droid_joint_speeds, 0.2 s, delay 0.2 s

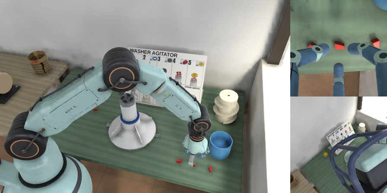R joints 63 51 88 11 39 54, 231 -507 56, 0 1 -100, -58 -82 -1, 34, tips 0 -25 146, 22 13 147, -22 12 146. Torso joints 280. Base. Camera -355 -545 976, 67 27 -69, 31 -95 -7

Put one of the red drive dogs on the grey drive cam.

[0.00, 0.00, 0.00, 0.00, 0.00, 0.00, 0.76, 0.000, 0.000, 0.000, 0.000, 0.000, 0.000, 0.000, 0.000, 0.000, 0.000, 0.000, 0.000, 0.00]
